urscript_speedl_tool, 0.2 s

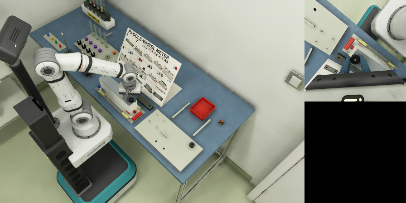R -113 1235 852, 0 100 -1, -100 0 8, 29. Base. Camera 1356, 0 83 56, 100 0 0

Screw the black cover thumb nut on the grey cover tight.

speedl(in_tool([0.000, -0.003, 0.000, 0.03, -0.05, 2.05]), a=5)
rq_move(212)
set_base([0.000, 0.000, 0.00])
